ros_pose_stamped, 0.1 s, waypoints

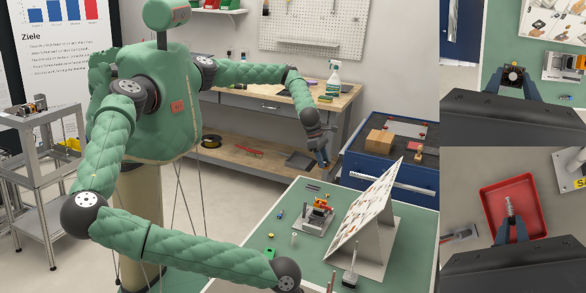R 891 -510 40, 42 -2 -91, -4 -100 0, 14. L 668 302 151, 43 -4 -90, -9 -100 0, 41. Base. Camera 1040 -1224 900, -46 79 -41, 86 51 1
right_pose: {position: {x: 0.8909, y: -0.5101, z: 0.0399}, orientation: {x: 0.976, y: -0.021, z: 0.216, w: 0.006}}
right_gripper: {position: 0.0140}
left_pose: {position: {x: 0.6680, y: 0.3024, z: 0.1510}, orientation: {x: 0.975, y: -0.044, z: 0.219, w: 0.010}}
left_gripper: {position: 0.0412}
base: {forward: 0.0000, left: 0.0000, turn_left: 0.000}

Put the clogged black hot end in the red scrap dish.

right_pose: {position: {x: 0.8894, y: -0.5093, z: 0.0220}, orientation: {x: 0.976, y: -0.021, z: 0.217, w: 0.006}}
right_gripper: {position: 0.0092}
left_pose: {position: {x: 0.6673, y: 0.3025, z: 0.1517}, orientation: {x: 0.975, y: -0.044, z: 0.219, w: 0.011}}
left_gripper: {position: 0.0353}
base: {forward: 0.0000, left: -0.0001, turn_left: 0.000}
